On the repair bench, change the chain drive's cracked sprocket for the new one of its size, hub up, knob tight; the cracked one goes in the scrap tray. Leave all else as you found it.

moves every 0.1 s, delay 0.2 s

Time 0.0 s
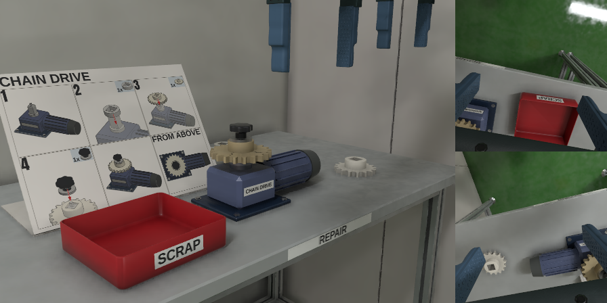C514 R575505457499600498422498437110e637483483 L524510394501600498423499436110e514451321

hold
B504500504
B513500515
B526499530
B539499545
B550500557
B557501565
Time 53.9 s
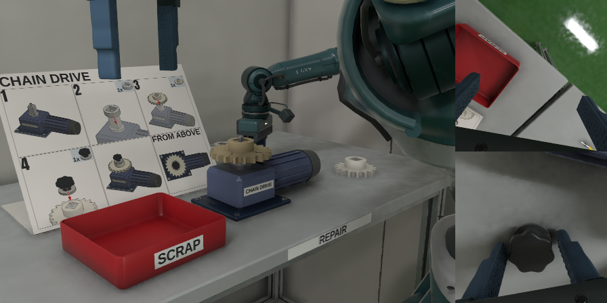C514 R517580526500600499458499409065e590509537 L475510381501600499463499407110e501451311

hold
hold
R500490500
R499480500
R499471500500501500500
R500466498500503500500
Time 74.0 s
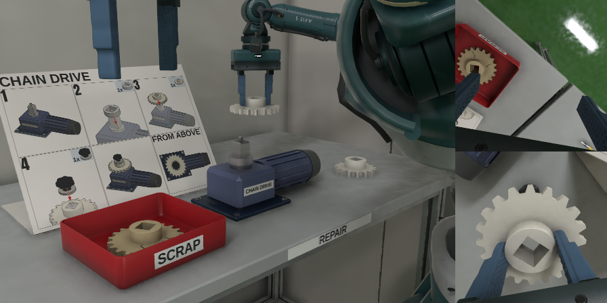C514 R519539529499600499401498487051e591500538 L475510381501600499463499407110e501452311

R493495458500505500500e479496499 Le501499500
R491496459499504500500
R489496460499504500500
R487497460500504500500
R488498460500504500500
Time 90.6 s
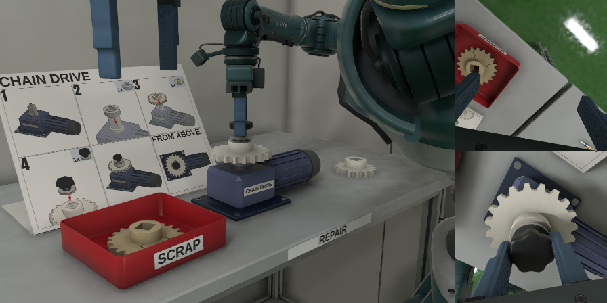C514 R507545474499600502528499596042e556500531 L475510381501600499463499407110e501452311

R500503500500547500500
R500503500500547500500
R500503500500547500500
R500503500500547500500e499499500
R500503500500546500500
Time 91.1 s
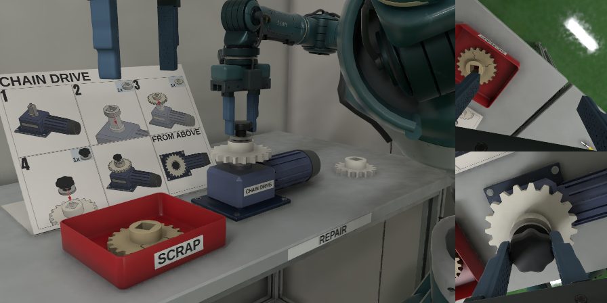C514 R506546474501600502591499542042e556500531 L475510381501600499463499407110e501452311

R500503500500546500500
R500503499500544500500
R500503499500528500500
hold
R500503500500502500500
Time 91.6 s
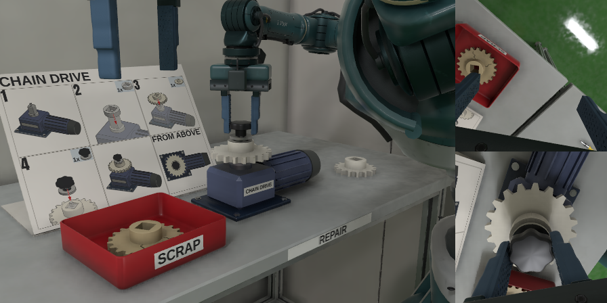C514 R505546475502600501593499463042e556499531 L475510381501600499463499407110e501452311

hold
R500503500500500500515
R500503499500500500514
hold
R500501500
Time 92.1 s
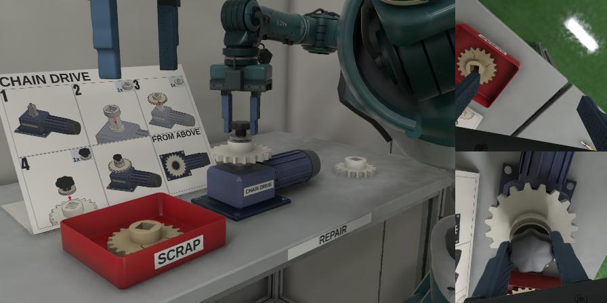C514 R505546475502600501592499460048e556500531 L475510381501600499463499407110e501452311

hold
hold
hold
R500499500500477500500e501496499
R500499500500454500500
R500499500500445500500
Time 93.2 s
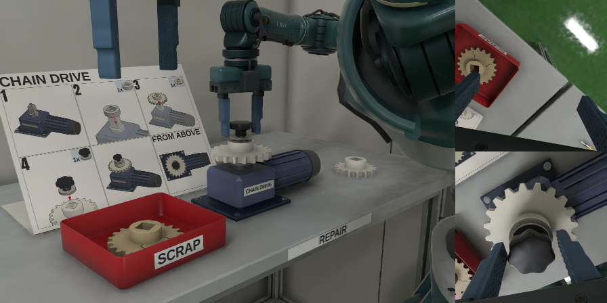C514 R506546474501600502580498560056e556500531 L475510381501600499463499407110e501452311

R500500500500444500500
R500500500500445500500
R500499500500445500500
R500499500500444500500
R500500501500444500500e501497501
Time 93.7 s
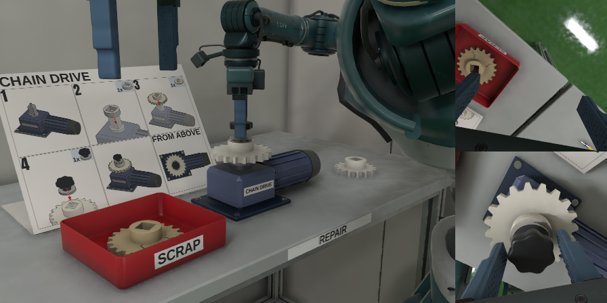C514 R507546475499600502490498599056e556501531 L475510381501600499463499407110e501452311

R500500501500444500500
R500499500500445500500
R500499499500444500500
R500500500500444500500
R500500500500444499500
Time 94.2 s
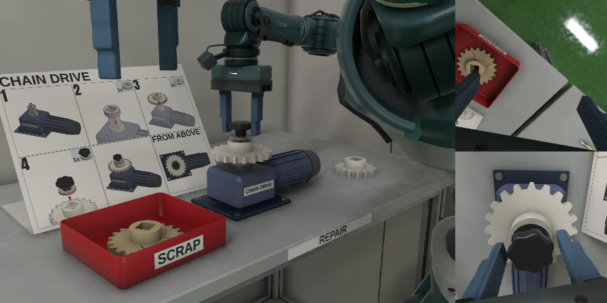C514 R508546476498600500409498542056e556501531 L475510381501600499463500407110e501452311

R500500500500445500500
R500500500500445500500
R500500500500444500500e500498500
R499500500500444500500
R499500500500444500500
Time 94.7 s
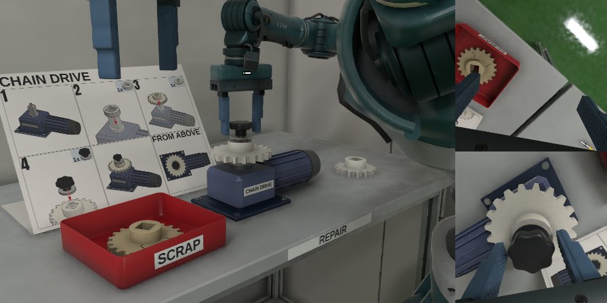C514 R507546477499600498418498443056e556502531 L475510381501600499463499407110e501452311

R500499500500444500500
R500499500501444500500
R500500500501449500500
R500500500500467500500
hold
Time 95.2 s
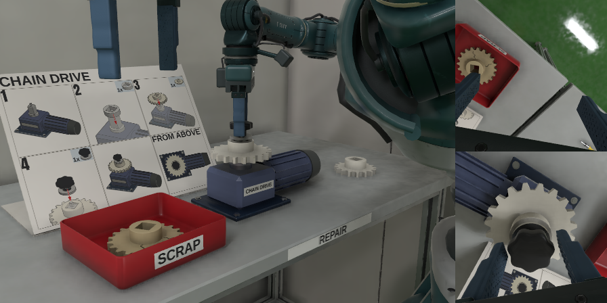C514 R505545476501600499507499400056e555502531 L475510381501600499463499407110e501452311

hold
hold
R500500500500500500460
R500500500500500500460
R500500500500500500460
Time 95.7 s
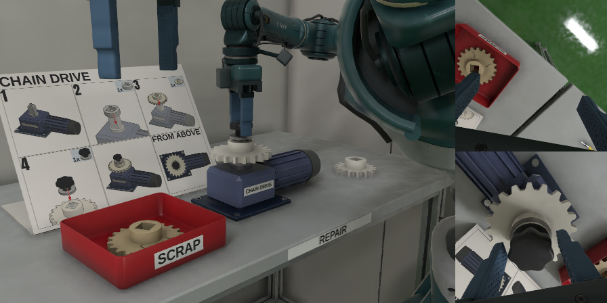C514 R505545476501600499526499403052e555503531 L475510381501600499463499407110e501452311

R500500500500500500460
R500500500500500500490
R500500500500500500490
R500500500500500500490
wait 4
R500500500500522500500e500496500
R500500500500543500500
R500500500500550500500
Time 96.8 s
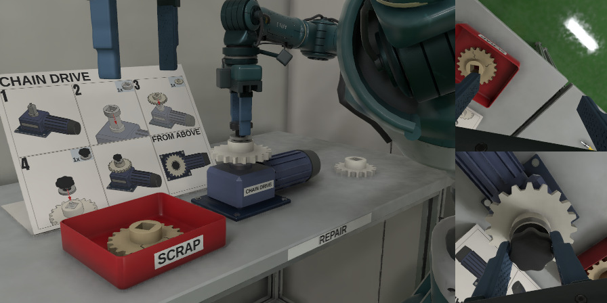C514 R505545476501600499514499401043e555502531 L475510381501600499463499407110e501452311

R500500500500552500500
R500500500500552500500
R500500500500551500500
R500501500500552500500e501496501
R500501500500552500500
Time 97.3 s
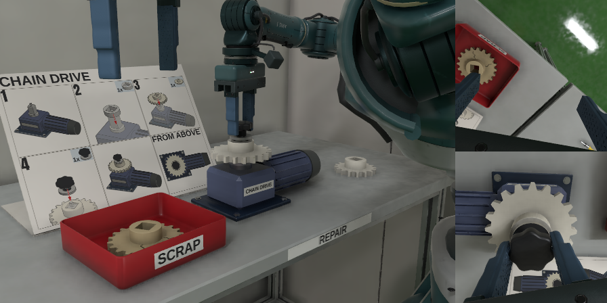C514 R506545477499600499427499431043e555502531 L475510381501600499463499407110e501452311

R500500500500552500500
R500500500500552500500
R500500500500552500500
R500500500500551500500
R500500500500552501500
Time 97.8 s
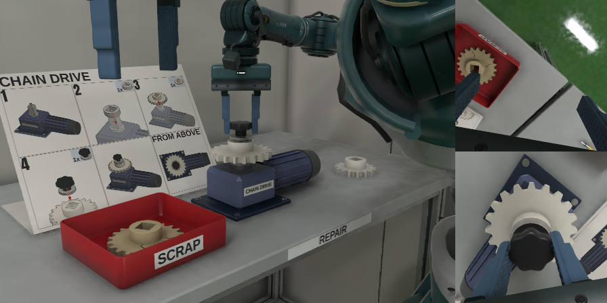C514 R507545476499600500402499520043e556501531 L475510381501600499463499407110e501452311

R500501500500552501500e501496501
R500501500500551500500
R500500500500551500500
R500501500500552501500
R500501500500552500500
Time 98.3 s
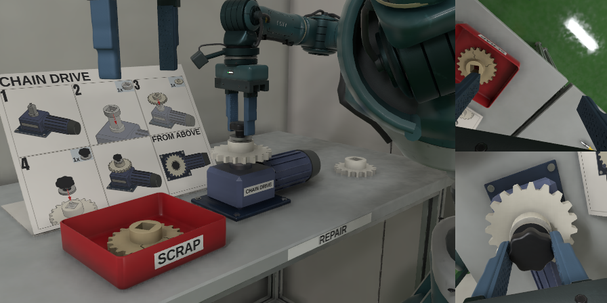C514 R508545475499600501469499595043e556500531 L475510381501600499463500407110e501452311

R500501500500552500500
R500501500500552500500
R500501500500552500500e499497500
R500501500500552500500
R500501500500552500500
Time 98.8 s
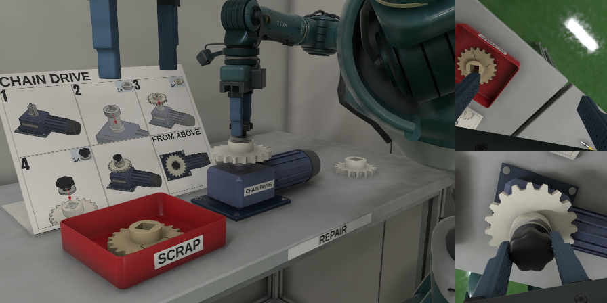C514 R507545474500600502553499585043e556500531 L475510381501600499463499407110e501452311

R500501500500551500500
R500501500500552500500
R500501501500552500500e500496499
R500501501500552500500
R500501501500548500500
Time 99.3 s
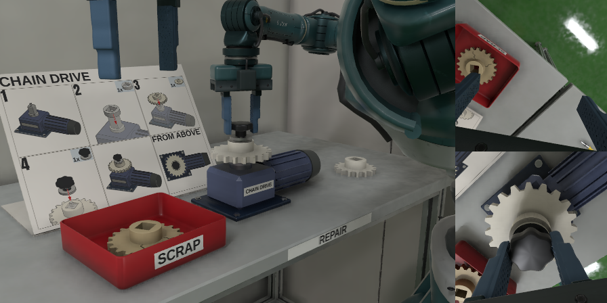C514 R506546475501600501600499495043e556499531 L475510381501600499463499407110e501451311

R500501501500530500500
R500500501500512500500
hold
hold
R500500501500499500514
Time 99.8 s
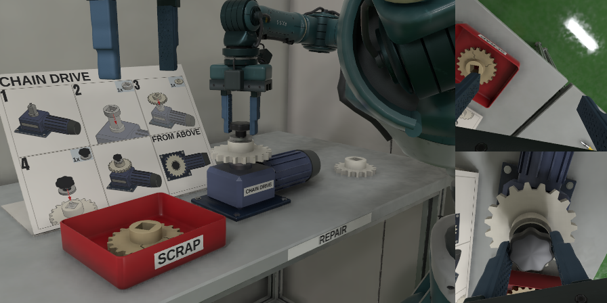C514 R505546475502600500591499459043e556499531 L475510381501600499463500407110e501451311

hold
hold
hold
hold
hold
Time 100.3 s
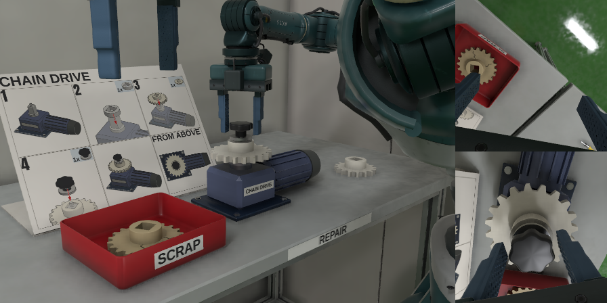C514 R505546475502600500592499460057e556499532 L475510381501600499463499407110e501451311

R500501500500477500500
R500501500500454500500
R500500500500445500500
R500500500500444500500
R500500500500444500500e499499500
R500500500500444500500
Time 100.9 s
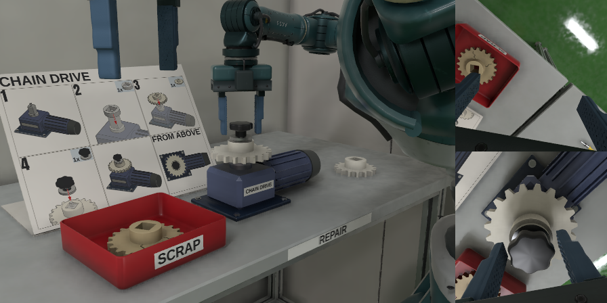C514 R506546475501600501595498532057e556500531 L475510381501600499463499407110e501451311

R500500500500444500500
R500500500500444500500
R500500500500445500500
R500500500500444500500e499498500
R500500500500444500500
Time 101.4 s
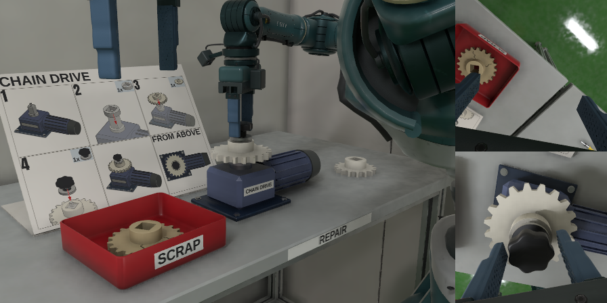C514 R507546475500600502521498598057e556500531 L475510381501600499463499407110e501451311

R500500500500444500500
R500500500500444500500
R500500500500445500500
R500500500500445500500
R500500500500444500500
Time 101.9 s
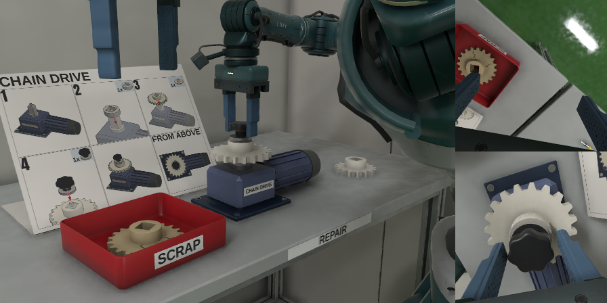C514 R508546476498600501426498567057e556501531 L475510381501600499463499407110e501452311

R500500499500444500500e500497501
R500500499500445500500
R500500500500445500500
R500500500500445499500
R500500500500444500500
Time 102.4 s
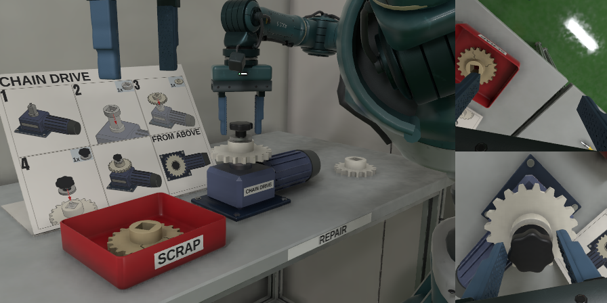C514 R507546476498600499404498471057e556501531 L475510381501600499463500407110e501452311

R500500500500444500500
R500500500500444500500
R500501500500444500500e500498500
R500501500500445500500
R500500500500449500500
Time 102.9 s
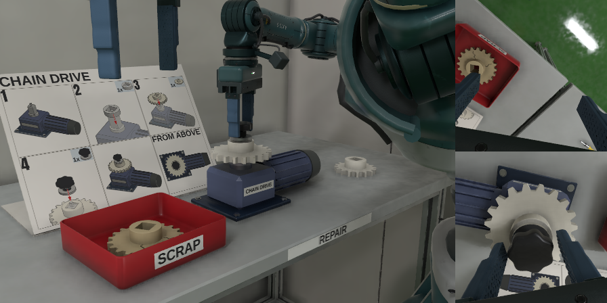C514 R506546476500600498477498403057e556502531 L475510381501600499463499407110e501452311

R500500500500467500500
hold
R500500500501498500500
hold
R500500500500500500460
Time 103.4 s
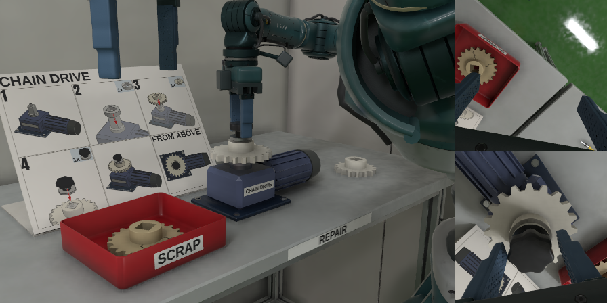C514 R505546476501600499526499404057e556502531 L475510381501600499463499407110e501452311

R500500500500500500460
R500500500500501500460
R500500500500501500460
R500500500500500500490
R500500500500500500490
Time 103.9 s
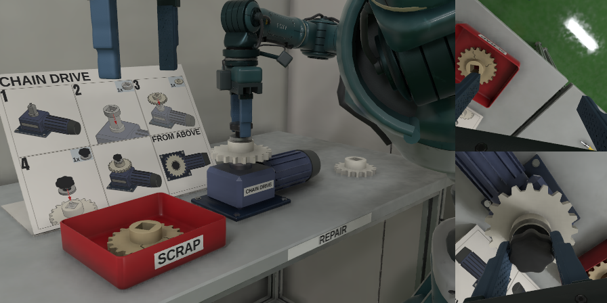C514 R505546476501600499526499403043e555502531 L475510381501600499463499407110e501452311

R500500500500500500490
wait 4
R500500500500521500500
R500500500500543500500
R500500500500551500500
R500500500500551500500
R500500500500552500500e500498500
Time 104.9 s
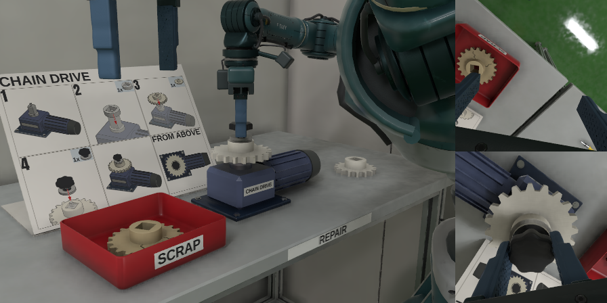C514 R506546476501600499477499403042e555502531 L475510381501600499463499407110e501452311

R500500500500552501500
R500500500500552501500
R500500500500552500500
R500500500499551501500e502496501
R500501500500551501500
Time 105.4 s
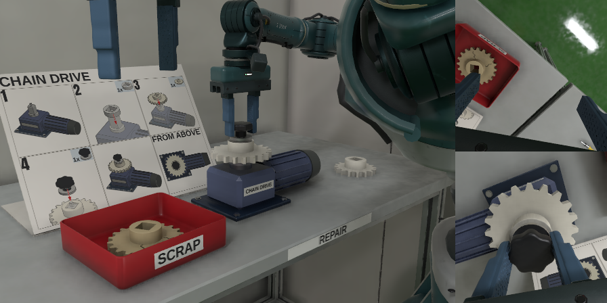C514 R507546476499600499404499473042e555502531 L475510381501600499463499407110e501452311

R500501500500552501500
R500500500500552501500
R500500500500551501500
R500500500500552501500
R500500500500552501500
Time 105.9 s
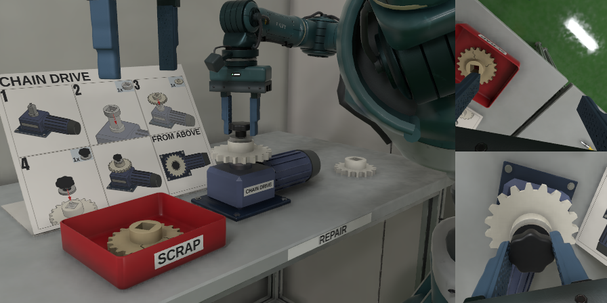C514 R508546476499600500417499555042e555501531 L475510381501600499463499407110e501452311

R500500500500552501500
R500500500501552501500e500496500
R500500500501552500500
R500500500501552500500
R500500500501551500500
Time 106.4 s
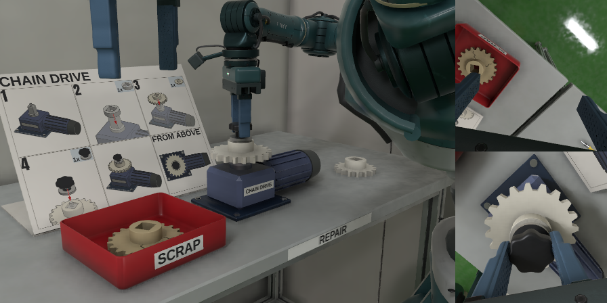C514 R507546475499600501498499600042e556500531 L475510381501600499463499407110e501452311

R500500500501551500500
R500500500501552500500e499497500
R500500500501552500500
R500500500500552500500
R500500500500552500500
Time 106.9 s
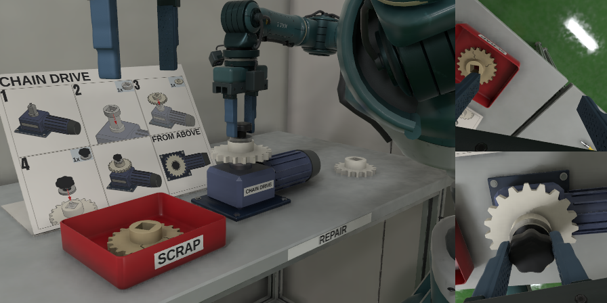C514 R506546474500600502581499559042e556500531 L475510381501600499463499407110e501452311

R500500500500552500500e499497500
R500500500500551500500
R500500500500548500500
R500500500500531500500
hold
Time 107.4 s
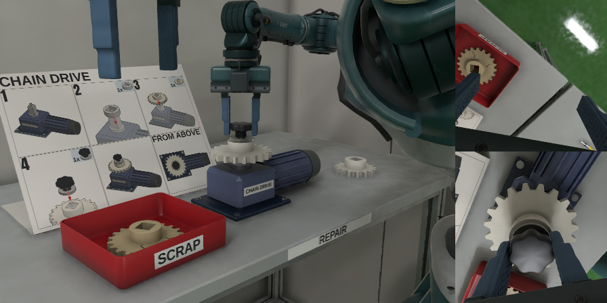C514 R505546475501600501595499469042e556499531 L475510381501600499463499407110e501451311

hold
hold
R500500500500500500514
hold
hold
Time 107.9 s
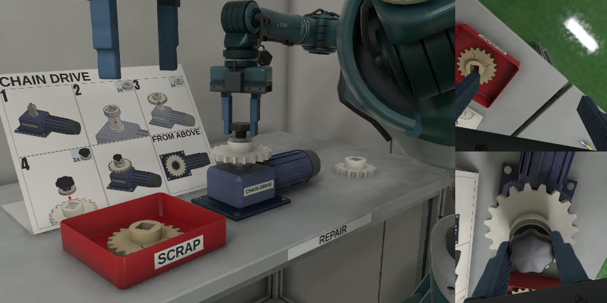C514 R505546475501600501592499460052e556499531 L475510381501600499463499407110e501451311

hold
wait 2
R500499500500477500500
R500499500500454500500
R500500500500445499500e499500500
R500500500500445500500
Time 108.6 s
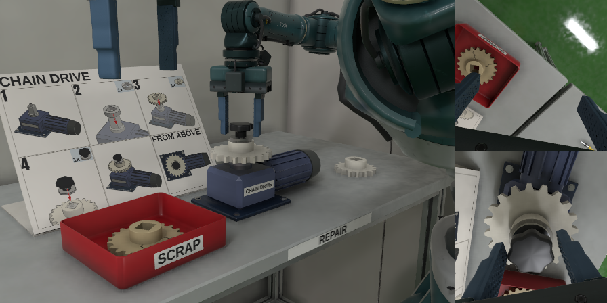C514 R506546475501600501598499482056e556500531 L475510381501600499463499407110e501451311

R500500499500444500500
R500500499500444500500
R500500500500444500500
R500500500500444500500e499497500
R500500500500445500500
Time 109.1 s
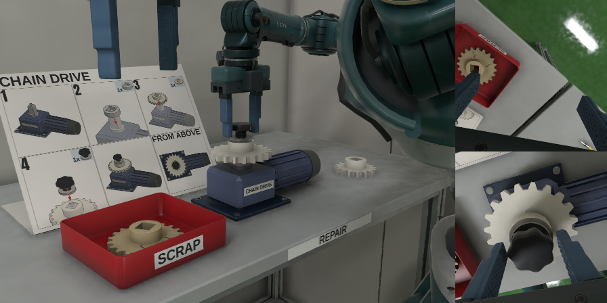C514 R507546474500600502566499575056e556501531 L475510381501600499463499407110e501452311

R500500500500444500500
R500500500500444500500
R500500501500445500500
R500500500500445500500
R500500500500444500500
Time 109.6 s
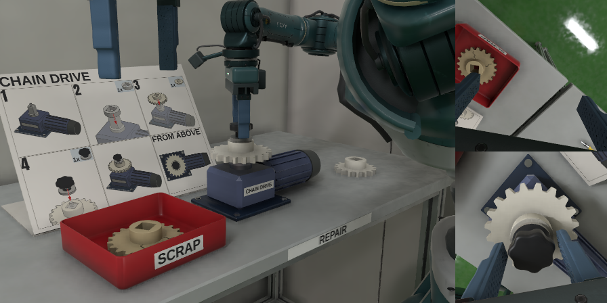C514 R507546475499600501469498595056e556501531 L475510381501600499463499407110e501452311

R500499500500444500500e501498501
R500499500500444500500
R500499500500445500500
R500500500500444500500
R500500500500444500500
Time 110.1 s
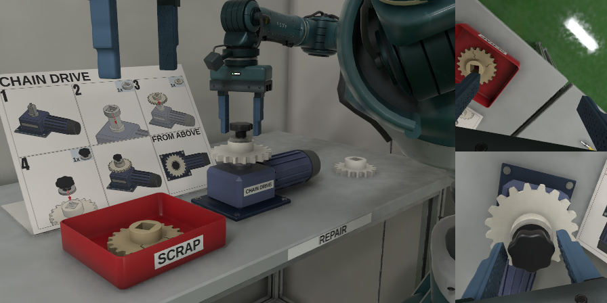C514 R507546476498600499402498522056e556501531 L475510381501600499463499407110e501452311

R500500500500444500500
R500500500500445500500
R500500501500445500500e500497500
R500500501501444500500
R500499500501444500500
